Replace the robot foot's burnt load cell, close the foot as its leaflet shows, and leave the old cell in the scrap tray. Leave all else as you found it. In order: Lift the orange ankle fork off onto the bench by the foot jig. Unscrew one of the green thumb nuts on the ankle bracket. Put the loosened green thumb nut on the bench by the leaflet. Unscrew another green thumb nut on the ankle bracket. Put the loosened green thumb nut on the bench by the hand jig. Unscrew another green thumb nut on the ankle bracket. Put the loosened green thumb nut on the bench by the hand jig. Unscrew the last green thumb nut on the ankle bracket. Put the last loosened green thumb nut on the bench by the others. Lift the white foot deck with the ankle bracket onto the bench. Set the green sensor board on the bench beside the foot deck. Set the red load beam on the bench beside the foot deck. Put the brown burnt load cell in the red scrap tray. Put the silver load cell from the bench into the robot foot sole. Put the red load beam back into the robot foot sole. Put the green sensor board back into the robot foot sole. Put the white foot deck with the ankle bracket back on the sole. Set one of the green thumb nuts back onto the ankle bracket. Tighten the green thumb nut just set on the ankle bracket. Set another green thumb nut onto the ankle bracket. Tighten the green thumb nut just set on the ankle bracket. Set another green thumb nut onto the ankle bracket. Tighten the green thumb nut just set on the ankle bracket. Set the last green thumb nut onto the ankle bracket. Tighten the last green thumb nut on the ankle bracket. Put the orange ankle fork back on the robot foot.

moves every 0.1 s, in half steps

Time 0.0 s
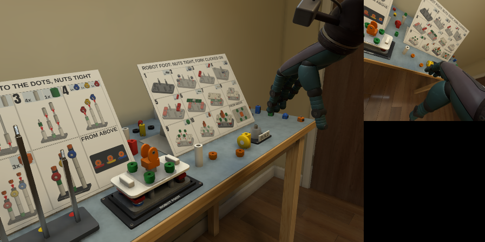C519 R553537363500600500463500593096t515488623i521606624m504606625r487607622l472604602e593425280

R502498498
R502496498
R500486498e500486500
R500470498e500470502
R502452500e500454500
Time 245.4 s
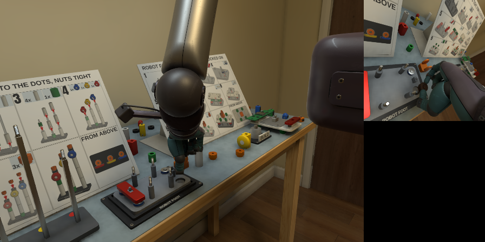C519 R497570377500600504503496600008t518530606i518562608m506545563r490543556l478542551e521443382

R494428474498488500500e528434484
R481422438494478500500e516432468
R469426402492470500500e500438456
R451438371490464498500e481456446
R440450353490460498500e465474442
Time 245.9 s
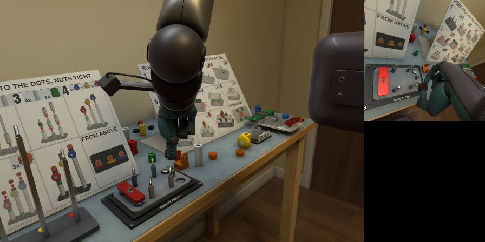C519 R492556364500600501488499599008t518530606i518562608m506545563r490543556l478542551e523430376

R428464347490458498500
R418472345490456498500
R410480349490456496500
R402484351488456496500
R394488357488456496500e445532447
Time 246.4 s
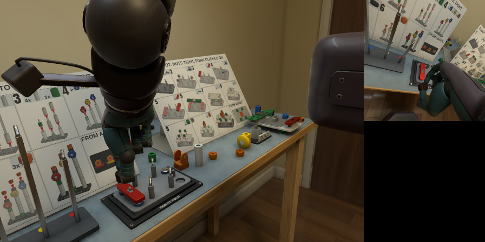C519 R475551333503600494460507591008t518530606i518562608m506545563r490543556l478542551e512430363

R388492363490456496500e445540449
R379494369490456494500
R373496375490456494500
R365498382490456494500
R359500388490456494500
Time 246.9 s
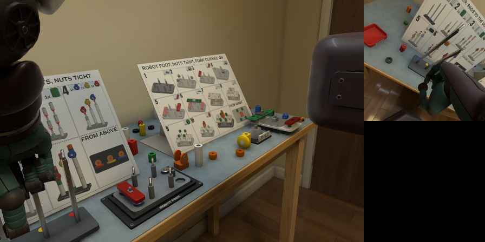C519 R449550307511599489434515574008t518530606i518562608m506545563r490543556l478542551e501439353

R353502398492456494500
R349506406492456494500
R347510416492456494500
R351514428494458494500
R373522447494462494500
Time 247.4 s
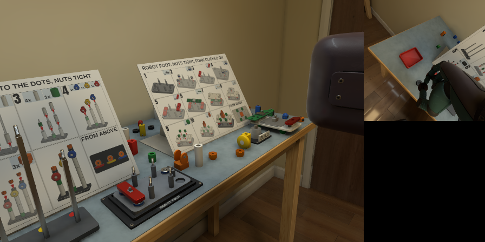C519 R419552288520597489416523550008t518530606i518562608m506545563r490543556l478542551e490456339

R402526463496468496500
R442522481498478498500
R472512494
hold
hold
